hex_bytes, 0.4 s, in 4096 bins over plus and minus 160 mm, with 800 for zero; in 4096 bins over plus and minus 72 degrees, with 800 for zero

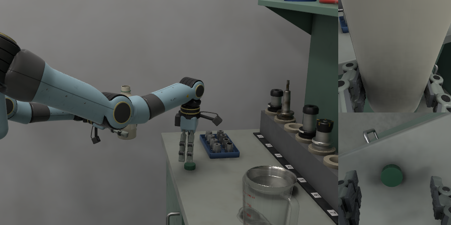R 64 550 1312, -3 100 2, 19 -2 98, 90. L -143 531 1492, 91 25 -32, -34 0 -94, 68. Camera 599, 0 29 96, 100 0 0

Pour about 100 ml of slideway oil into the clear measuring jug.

A618FD71D76592390C000800800800800800800702
